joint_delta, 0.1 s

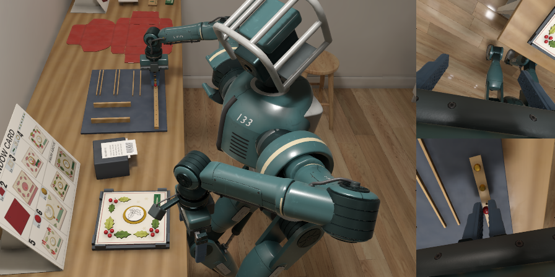R joints 95 115 -108 86 -91 76 -106, 177 -678 50, -1 0 -100, -97 23 1, 10. L joints -18 124 33 129 -58 79 -130, 323 262 259, 0 0 -100, 0 -100 0, 110. Torso joints 372. Base. Camera 527 853 1084, -28 -71 -65, -94 33 4

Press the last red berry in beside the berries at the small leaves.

R525518552554476576541490 L496497504500498503502500 B500500500
